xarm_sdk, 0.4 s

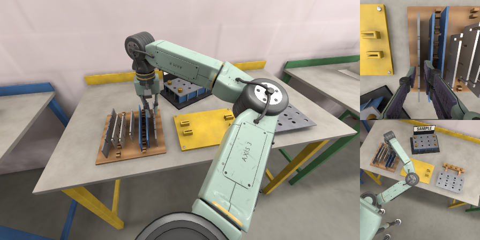R 693 131 943, 0 0 -100, -22 98 0, 17. Base. Camera 239 2 1320, 73 2 -68, 3 -100 0
arm.set_servo_cartesian([693.2, 131.2, 942.9, 179.9, -0.3, -167.5])
arm.set_gripper_position(123)
base.move(0.0, 0.0, 0.0)

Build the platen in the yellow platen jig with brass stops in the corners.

arm.set_servo_cartesian([696.5, 129.4, 941.5, 180.1, 0.1, -167.5])
